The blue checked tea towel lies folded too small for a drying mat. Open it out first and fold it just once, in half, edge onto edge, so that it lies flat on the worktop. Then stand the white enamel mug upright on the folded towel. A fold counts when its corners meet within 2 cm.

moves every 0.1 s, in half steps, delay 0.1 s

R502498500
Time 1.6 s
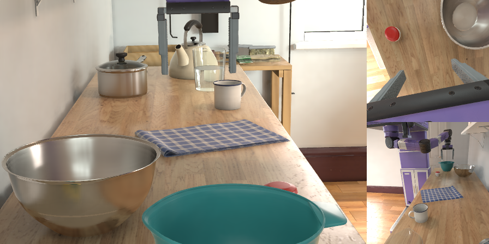C515 R506544521500600500400500498110e552503587

R504506517500506500500e505494522
R506518543500516500500e513492548
R509530574500524500500e523498574
R512542595500532500500e534498590
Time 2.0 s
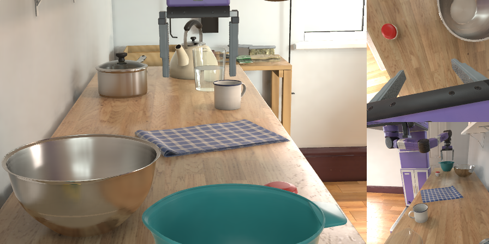C515 R507547527500600500400500506110e553502592

R514548606500536500500e543496597
R513548608500538500500e549498594
R513548608500538500500e550498584
R515548609500536500500e555508579
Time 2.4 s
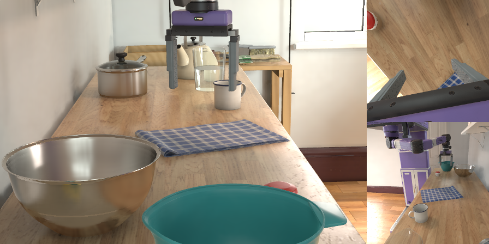C515 R509560554500600500407500536110e565502617

R515548609500536500500e557518571
R513550608500538500500e559528564
R511548608500538500500e559532555
R513544608500536500500
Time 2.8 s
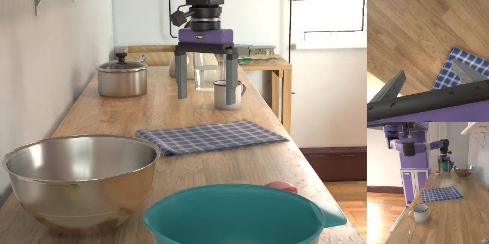C515 R512571577500600500421500561110e578507631

R514542612500536500500
R514540612500536500500
R512540612502536500500
R513546608502538500500
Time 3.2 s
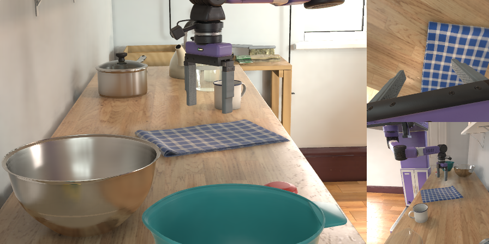C515 R514581602500600500440500580110e591512640

R513560598500536500500e543534519
R510576585500530500500e535542508
R509576566502522500500e525542500
R506562545502516500500
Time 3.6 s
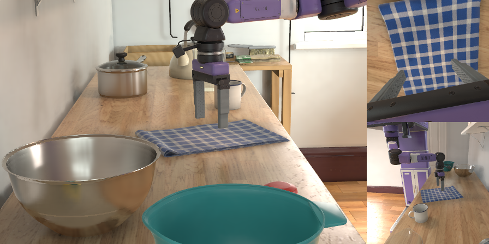C515 R516596621500600499460501592110e598520643

R505538524502510500500
hold
hold
R500496498
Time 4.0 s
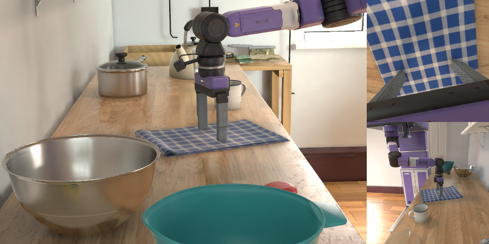C515 R517601624501600500465500594110e599522642

hold
hold
R502502499
R502506499
R502506499
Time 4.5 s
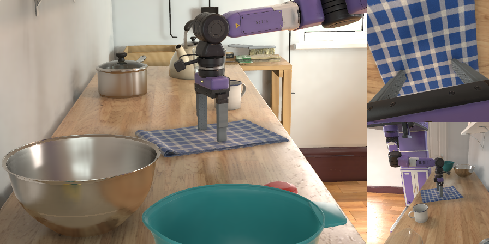C515 R517602624500600500464500593110e599523642

R502504499500496502500
R504504501500482500500
R507504506500470500500
R512504509500464500500
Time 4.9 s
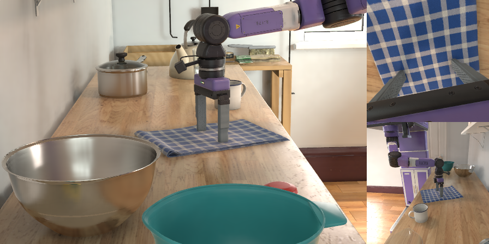C515 R517603624500600500457500590110e599523642

R515502514500462500500
R517502516500462500500
R516504518500462500500
R520502519500462500500
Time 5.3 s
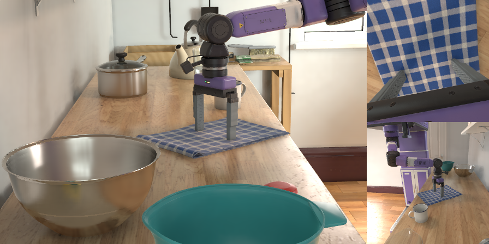C515 R519603627500600500434500575110e602521644

R522502522500462498500
R523504524500464498500
R523504524500464500500
R524502526500462500500
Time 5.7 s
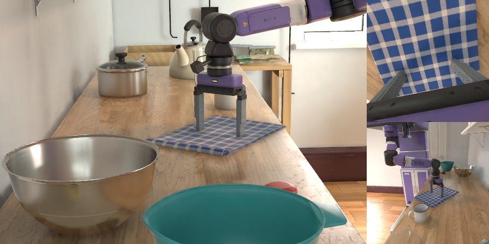C515 R523603632500600500416500554110e605519647

R526502529500462500500
R526504529500464500500
R528504529502464499500
R529504532502462499500
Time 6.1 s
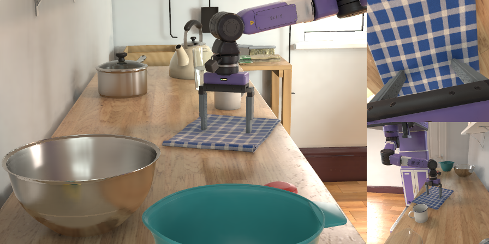C515 R528603638500600500404500526110e611517650

R529502534500462500500
R531502534500464500500
R530504530500466500500
R518504519500478500500
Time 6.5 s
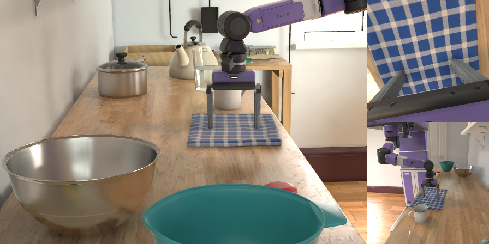C515 R533603645500600500400500503110e615515652

hold
hold
hold
R504476509500514500490
R503450521500528500490
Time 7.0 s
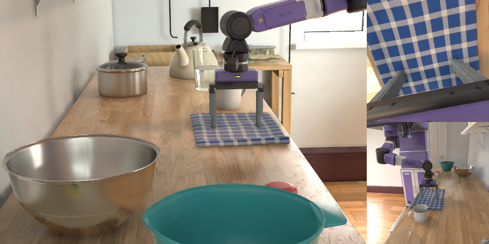C515 R534602646500600499400500498110e617513653

R503452532500542500460
R503470538500554500460
R502486542500560500464
R500494543500560500500
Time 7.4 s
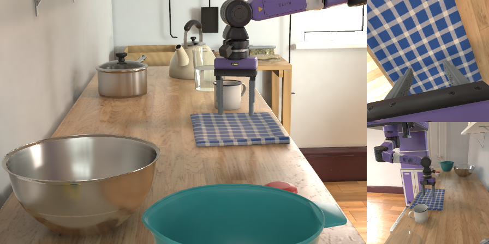C515 R534595652500600499404500527064e618511654

R500496543500558500500
R502496542500558500500
R502498542500560498500e499510496
R500498543502560499500
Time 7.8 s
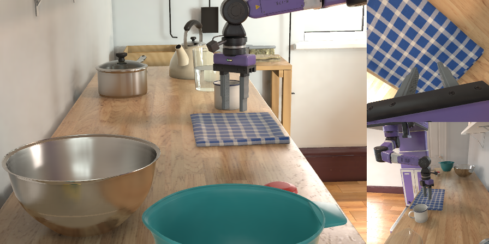C515 R534594663500600499429501570046e618512654

R500498543502558500500
R500498541500558500500
R500504541500560500500
R501512539502558500500
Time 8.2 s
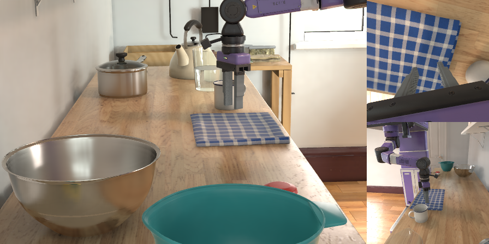C515 R534594672500600499462501592046e616512653

R502518533502546500500
R503520523500532500500
R502512511500516500500
R501504502502506500500
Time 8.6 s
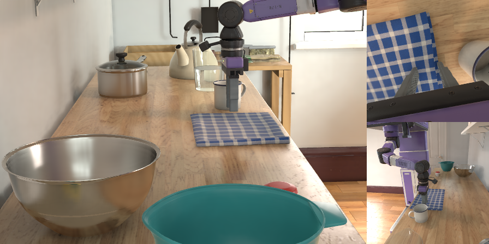C515 R534599679500600498498502600046e613515651

hold
hold
hold
hold
R502494499
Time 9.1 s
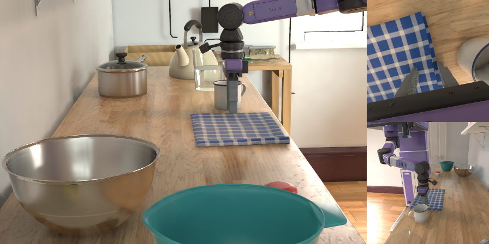C515 R534599679500600499499501600046e613515651

R502492499
hold
hold
hold
R501506494
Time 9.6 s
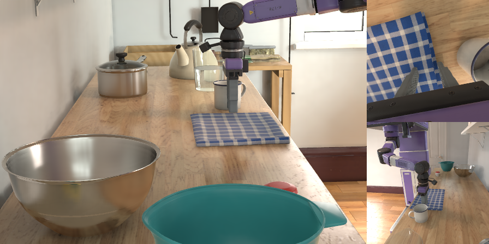C515 R534599679500600499499501600046e613515651

R502514492
R501514494
R500508498
hold
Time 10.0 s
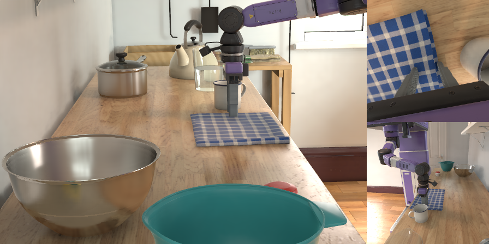C515 R534602679500600499499501600046e613516651

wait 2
R502498499
hold
R502500499
hold
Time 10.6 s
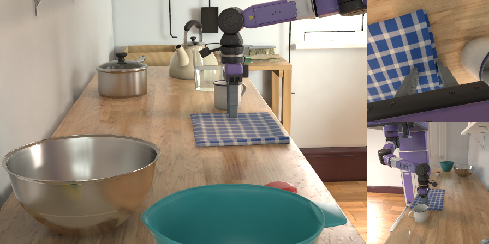C515 R534602678500600499499501600046e613516651

R501498496500500500490
R502498490500500500490
R501498486500500500490
R501500486500500500490
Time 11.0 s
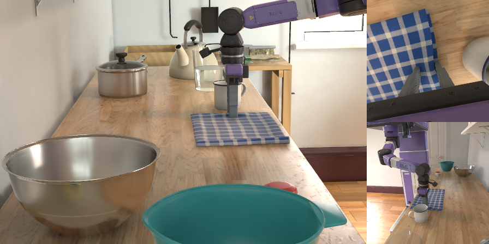C515 R534602677500600499499501600036e613516651

R501500486500500500490
R503498486500500500490
R502500484500500500490
R502500484500500500492
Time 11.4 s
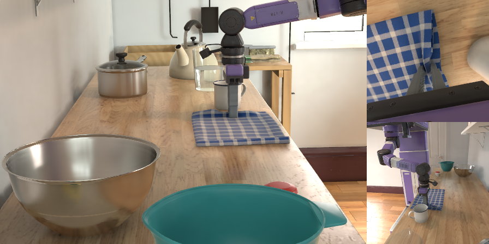C515 R534603674500600499499501600016e615517651

R501498486500500500492
hold
hold
hold
R502476484
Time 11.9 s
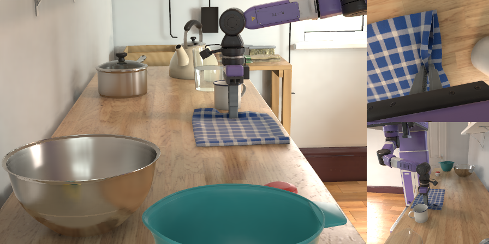C515 R534602673500600500499500600008e615517651

R502452466
R502432449502500500500
R502426431506500499500
R505430419510500500500
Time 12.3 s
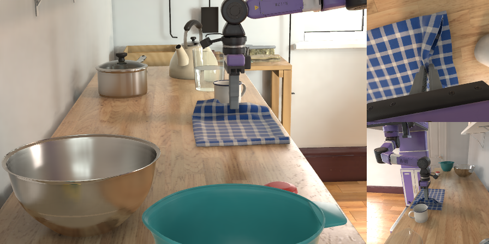C515 R534592664500600501499499600008e618513653

R505440413512500501500
R504448408513500499500
R503454404513500499500
R502460400513500499500e467488492
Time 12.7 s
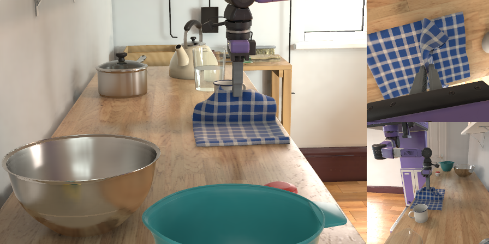C515 R535579643499599512499488599008e618505655

R504466398515500499500
R504472398513500499500
R504476398513500499500
R503480396513500499500
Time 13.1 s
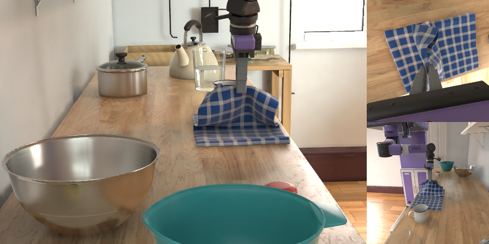C515 R535573621499597522499478597008e607502652

R503484394513500499500e418464464
R503488396513500499500e414458457
R504494396513500499500e408450445
R505498394512500501500
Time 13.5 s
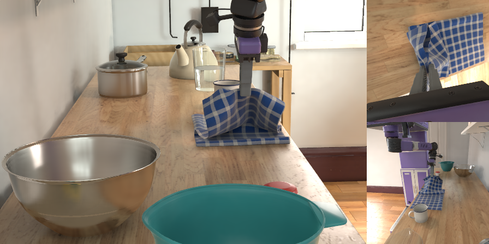C515 R536571601500595531499469595008e594497645

R505498394512500501500e414510428
R504504396513500499500e421554419
R504510396513500499500e425562410
R504516396513500499500e427540402
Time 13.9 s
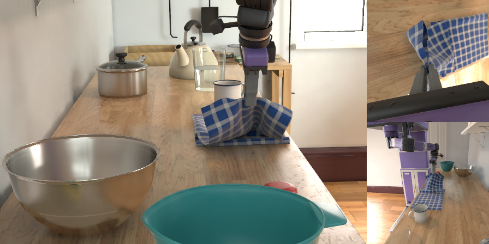C515 R536572578500592540499460592008e575498630

R504520398514500501500e427510392
R504524400516500502500
R505530401514498501500e444510382
R506538405512498501500e455514380
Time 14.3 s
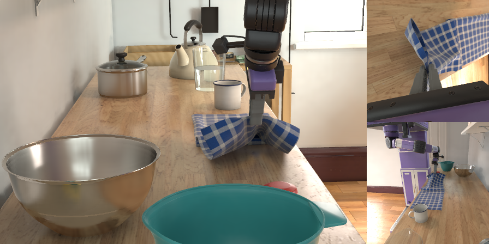C515 R537578553499586551499449586008e556504600

R504546408512500501500e463506380
R504558415508500500500e474508387
R504564423504500501500e483504393
R503558443502500500500e491496420
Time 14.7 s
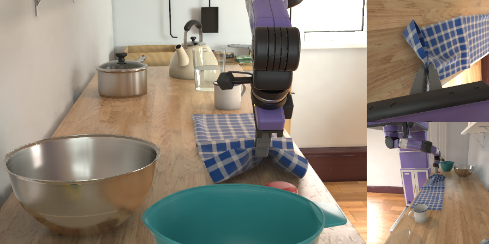C515 R537589537499582557499443582008e551505580

R502544466e495492445
R502524484e498496475
hold
hold
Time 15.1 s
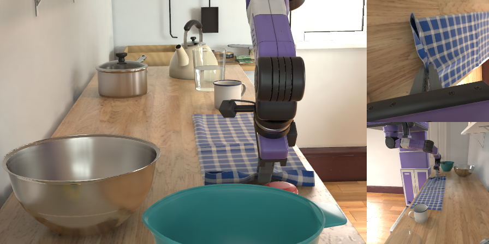C515 R537597530499581558499442581008e550505567

hold
R502498500500500500526
hold
hold
hold
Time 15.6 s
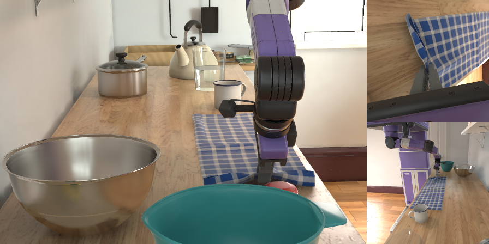C515 R537597530499582558499442582023e550505567

R502496499
R502480490
R501458480
R502450476
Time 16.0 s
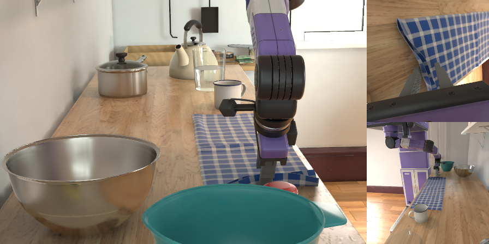C515 R537596530499582558499442582034e549504566

R504452476e498486489
R502466484e500498498
R501486494500500500500
hold
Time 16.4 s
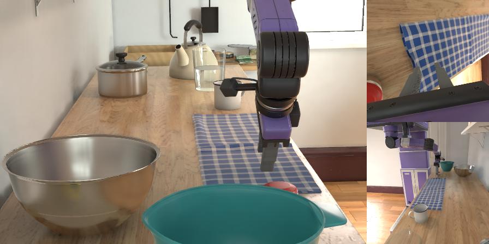C515 R537587525499582557498443582034e549501565

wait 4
R502498500
hold
hold
hold
Re502520507
Re505534514
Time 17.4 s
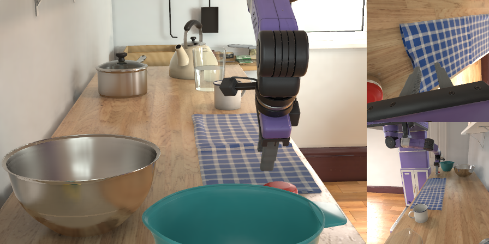C515 R537587525499582558498442582034e549501565

R503498503500500500510e506538516
R509490523495490495500e503506540
R517482549489476485500e504488577
R524484578483462477500e514484621
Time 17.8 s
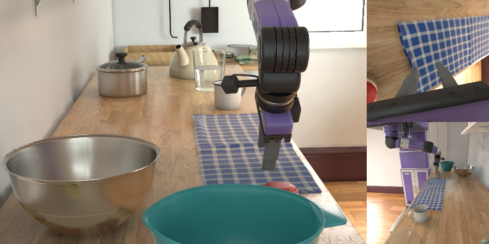C515 R539585530499584554489446583044e550505575

R530494596480450473500e531498645
R534498607478446472500e548498658
R534500607477444474500e563490655
R536500607477444476500e580484653
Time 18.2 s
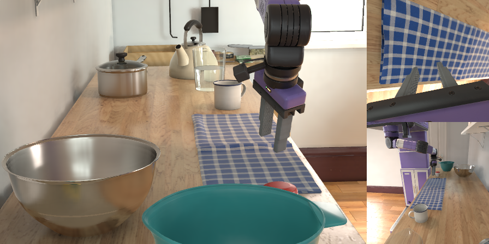C515 R545585552498592539447466578044e560504608

R535500609478442478500e598486647
R535500611478440482500e618482642
R535498611477440484500
R534498607477440484500
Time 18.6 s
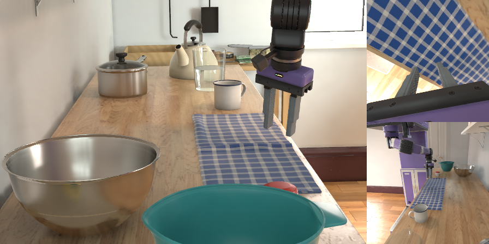C515 R553585576497598521414487550044e585499639

R535500603479440487500
R532524596480442491500
R528554587481448493500
R521564565484462496500
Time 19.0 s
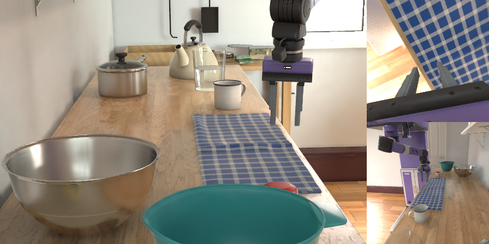C515 R559589595499600506401498515044e607494652

R514556543490474498500
R507534520496486499500
R503512505
hold
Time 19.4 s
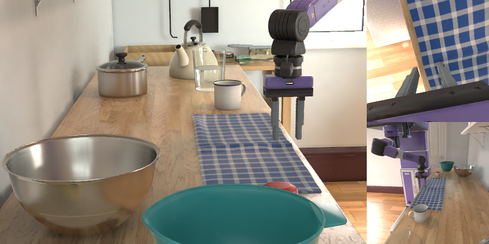C515 R561600603500600500400500499044e619499656

hold
R502496499
hold
hold
R500496498
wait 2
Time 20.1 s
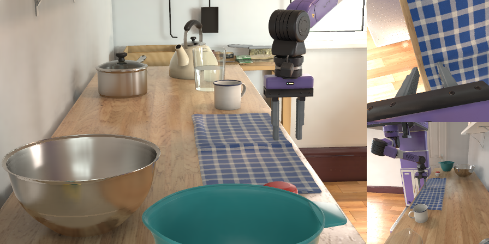C515 R561599603500600500400500499044e619499656

R500506500
R498516500
R498514500
R499508498
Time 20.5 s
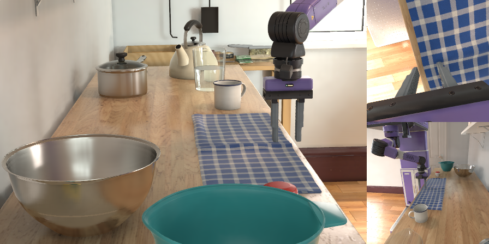C515 R561602603500600500400501499044e618500656

hold
R500500498
hold
hold
hold
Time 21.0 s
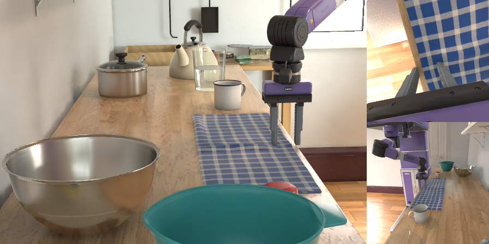C515 R560603603500600500400500499044e618501656

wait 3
R500500500500498500489
R496500499
R492498498500500500482
R488498497
R488498499500500500490
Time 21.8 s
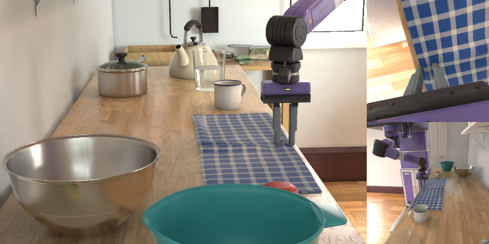C515 R559603603500600500400500498022e617501655

R488500499
R490500500500500500494
R488500499500500500494
R490500500
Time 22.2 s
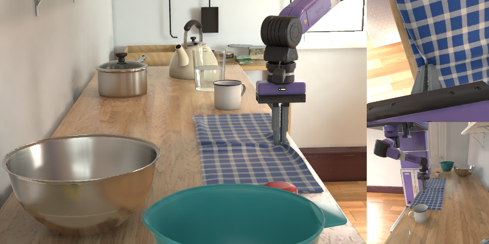C515 R556603603500600500400500498004e615501655

R494500499
hold
hold
hold
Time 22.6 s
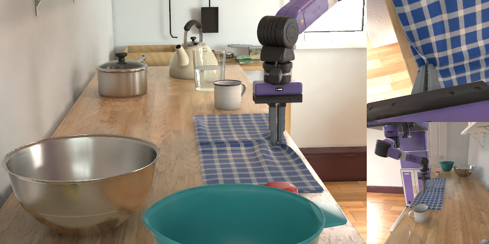C515 R555603603501600500400501498004e614501654

hold
Re510522500
Re520540501
Re523546499
R498488500e516530500
